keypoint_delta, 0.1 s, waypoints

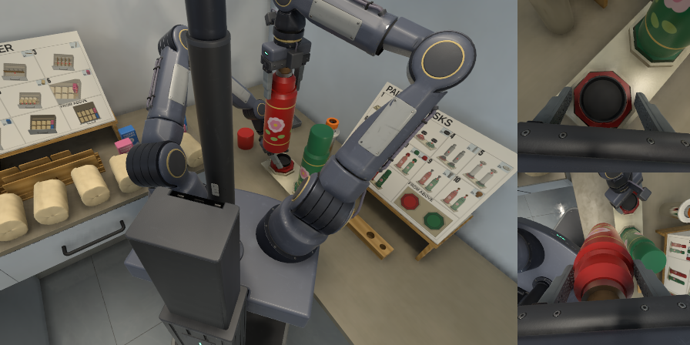R 78 385 656, 1 100 0, 86 0 51, 78. L 126 754 787, 51 85 -16, -30 0 -95, 86. Base. Camera 819, 3 73 68, 100 -4 0

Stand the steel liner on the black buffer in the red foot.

R500499501509500505489500492 L490480504500499499499500499 B501500500
